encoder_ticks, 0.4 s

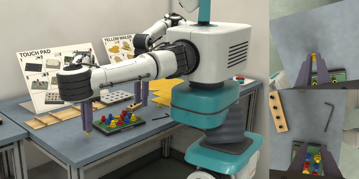R joints 101 5 -97 109 -82 80 26, 312 48 903, 0 1 -100, -97 23 0, 34. L joints 75 75 -79 125 85 -89 -53, 356 317 866, 0 0 -100, 97 -23 0, 12. Torso joints 326. Base. Camera -446 1027 1354, 60 -74 -30, -78 -63 0
3197,2102,941,3284,1117,2961,2341,34,2900,2899,1154,3474,3015,1030,1446,12,326,0,0,2048

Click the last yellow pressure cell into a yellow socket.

3200,2259,925,3395,1103,2963,2295,35,2947,2827,1194,3489,3068,955,1533,0,326,0,0,2048
